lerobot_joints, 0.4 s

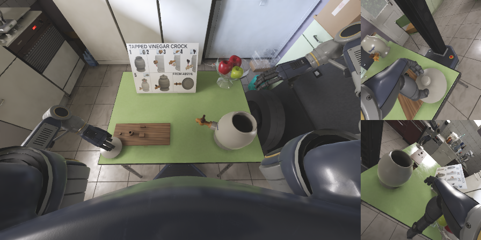R joints 71 86 -83 55 119 -102 -102, 440 -449 262, 1 0 -100, -1 100 0, 96, tips 15 -29 113, 21 123 113, 4 124 114, -12 124 111, -29 119 90. L joints 92 61 -101 84 93 -98 -124, 278 375 67, 0 0 -100, 50 87 0, 47, tips 15 -16 124, 24 -77 125, 7 -78 125, -10 -40 66, -21 -40 60. Torso joints 612. Base. Camera 95 -4 692, 44 -3 -90, -6 -100 0
{"right_j1.pos": 70.7, "right_j2.pos": 86.1, "right_j3.pos": -83.2, "right_j4.pos": 55.0, "right_j5.pos": 119.4, "right_j6.pos": -102.4, "right_j7.pos": -101.7, "right_grip.pos": 100, "right_thumb_x.pos": 14.9, "right_thumb_y.pos": -29.2, "right_thumb_z.pos": 113.1, "right_index_x.pos": 21.3, "right_index_y.pos": 122.7, "right_index_z.pos": 112.7, "right_middle_x.pos": 4.3, "right_middle_y.pos": 123.7, "right_middle_z.pos": 114.2, "right_ring_x.pos": -12.3, "right_ring_y.pos": 123.8, "right_ring_z.pos": 110.6, "right_little_x.pos": -29.0, "right_little_y.pos": 119.5, "right_little_z.pos": 90.0, "left_j1.pos": 92.1, "left_j2.pos": 61.3, "left_j3.pos": -101.2, "left_j4.pos": 83.9, "left_j5.pos": 93.1, "left_j6.pos": -97.7, "left_j7.pos": -123.5, "left_grip.pos": 49, "left_thumb_x.pos": 14.8, "left_thumb_y.pos": -15.8, "left_thumb_z.pos": 124.4, "left_index_x.pos": 23.7, "left_index_y.pos": -77.4, "left_index_z.pos": 125.2, "left_middle_x.pos": 6.6, "left_middle_y.pos": -77.5, "left_middle_z.pos": 125.1, "left_ring_x.pos": -9.6, "left_ring_y.pos": -40.3, "left_ring_z.pos": 66.1, "left_little_x.pos": -20.8, "left_little_y.pos": -39.5, "left_little_z.pos": 59.8, "t1.pos": 612.2, "forward.pos": 0.0, "left.pos": 0.0, "turn_left.pos": 0.0}

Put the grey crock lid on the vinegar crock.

{"right_j1.pos": 70.7, "right_j2.pos": 86.1, "right_j3.pos": -83.2, "right_j4.pos": 55.0, "right_j5.pos": 119.4, "right_j6.pos": -102.4, "right_j7.pos": -101.6, "right_grip.pos": 100, "right_thumb_x.pos": 14.8, "right_thumb_y.pos": -29.4, "right_thumb_z.pos": 113.0, "right_index_x.pos": 21.3, "right_index_y.pos": 122.7, "right_index_z.pos": 112.7, "right_middle_x.pos": 4.3, "right_middle_y.pos": 124.0, "right_middle_z.pos": 113.9, "right_ring_x.pos": -12.4, "right_ring_y.pos": 123.8, "right_ring_z.pos": 110.6, "right_little_x.pos": -29.2, "right_little_y.pos": 120.1, "right_little_z.pos": 89.3, "left_j1.pos": 91.9, "left_j2.pos": 59.2, "left_j3.pos": -102.7, "left_j4.pos": 81.4, "left_j5.pos": 91.0, "left_j6.pos": -96.0, "left_j7.pos": -125.5, "left_grip.pos": 27, "left_thumb_x.pos": 14.8, "left_thumb_y.pos": -24.4, "left_thumb_z.pos": 123.5, "left_index_x.pos": 24.0, "left_index_y.pos": -71.1, "left_index_z.pos": 124.5, "left_middle_x.pos": 6.7, "left_middle_y.pos": -70.7, "left_middle_z.pos": 124.2, "left_ring_x.pos": -9.6, "left_ring_y.pos": -40.3, "left_ring_z.pos": 66.2, "left_little_x.pos": -20.6, "left_little_y.pos": -39.5, "left_little_z.pos": 59.8, "t1.pos": 612.3, "forward.pos": 0.0, "left.pos": 0.0, "turn_left.pos": 0.0}
